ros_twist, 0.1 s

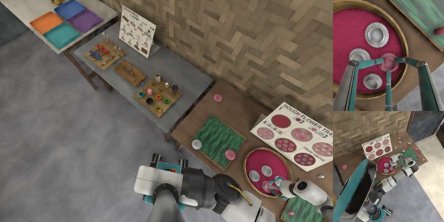R 110 -645 23, 0 0 -100, -93 37 0, 37, tips 0 -23 199, 22 13 199, -22 14 199. Base. Camera 50 0 1076, 39 8 -92, 20 -98 -1

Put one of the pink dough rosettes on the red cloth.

twist: {linear: {x: -0.001, y: 0.004, z: 0.004}, angular: {x: 0.00, y: 0.00, z: 0.00}}
gripper: {position: 0.024}
thumb: {thumb_x: 0.000, thumb_y: -0.050, thumb_z: 0.015}
index: {index_x: 0.085, index_y: 0.035, index_z: 0.020}
middle: {middle_x: -0.091, middle_y: 0.036, middle_z: 0.020}
cmd_vel: {linear: {x: 0.000, y: 0.000}, angular: {z: 0.00}}
